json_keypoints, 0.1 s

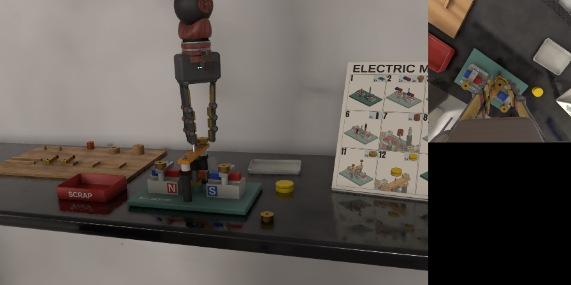R 493 -498 131, 0 -1 -100, 37 -93 1, 33. Camera -516 -565 376, 97 4 -26, 3 -100 -5
{"arm": {"points": [492.7, -497.6, 251.0, 483.2, -473.5, 130.8, 502.9, -523.1, 131.2]}}

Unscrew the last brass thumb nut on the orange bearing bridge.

{"arm": {"points": [493.1, -497.9, 250.9, 495.9, -471.9, 130.8, 490.0, -525.0, 131.0]}}
